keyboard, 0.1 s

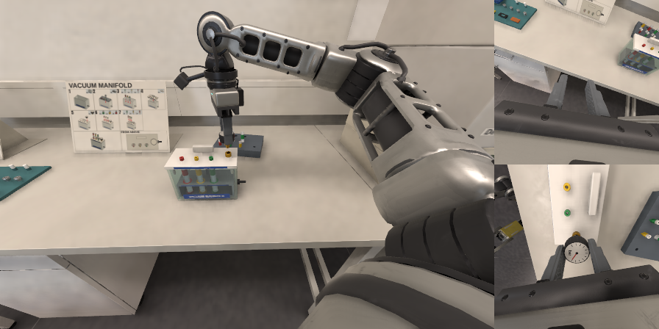R -54 194 395, 1 100 1, -28 -1 96, 38. L -401 134 37, -14 62 77, 98 0 18, 32. Base. Head -35 36. Camera 393, 0 59 81, 100 0 0

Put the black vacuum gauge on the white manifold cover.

R> f1 x10
